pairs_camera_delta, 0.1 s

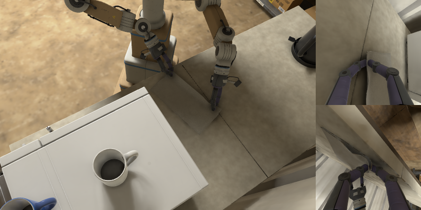R 58 -147 1116, 52 77 38, 31 -58 75, 0, tips 0 -7 147, 0 8 147. L 240 10 1050, -11 93 34, -51 24 -82, 0, tips 0 5 145, 0 -8 147. Camera 1837, 5 -44 -90

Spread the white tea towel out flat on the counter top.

R: position x=+0 y=+0 z=-1 thumb thumb_x=+0 thumb_y=+9 thumb_z=-5 index index_x=+0 index_y=-14 index_z=-7 | L: position x=+0 y=+0 z=-1 rotation rx=-0.1 ry=+0.0 rz=+0.0 thumb thumb_x=+0 thumb_y=-16 thumb_z=-10 index index_x=+0 index_y=+28 index_z=-18
